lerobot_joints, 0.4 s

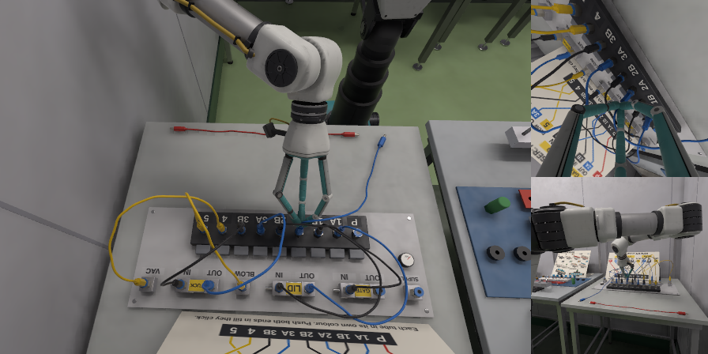R joints 107 73 -106 119 -122 62 125, 596 -313 101, 63 -4 -78, -26 93 -26, 0, tips 0 -5 200, 2 3 200, -4 5 201. Torso joints 305. Base. Camera 762 -381 654, -43 0 -90, 3 100 -1
{"j1.pos": 107.3, "j2.pos": 73.2, "j3.pos": -106.3, "j4.pos": 119.3, "j5.pos": -121.9, "j6.pos": 61.6, "j7.pos": 124.6, "grip.pos": 0, "thumb_x.pos": 0.0, "thumb_y.pos": -5.0, "thumb_z.pos": 200.3, "index_x.pos": 2.3, "index_y.pos": 2.9, "index_z.pos": 200.1, "middle_x.pos": -4.3, "middle_y.pos": 5.4, "middle_z.pos": 200.8, "t1.pos": 305.0, "forward.pos": 0.0, "left.pos": 0.0, "turn_left.pos": 0.0}

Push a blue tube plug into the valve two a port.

{"j1.pos": 106.7, "j2.pos": 73.2, "j3.pos": -106.5, "j4.pos": 119.3, "j5.pos": -122.5, "j6.pos": 61.1, "j7.pos": 125.0, "grip.pos": 5, "thumb_x.pos": 0.0, "thumb_y.pos": 8.3, "thumb_z.pos": 195.2, "index_x.pos": -10.0, "index_y.pos": -6.1, "index_z.pos": 193.9, "middle_x.pos": 9.9, "middle_y.pos": -5.6, "middle_z.pos": 193.7, "t1.pos": 305.0, "forward.pos": 0.1, "left.pos": 0.0, "turn_left.pos": 0.0}
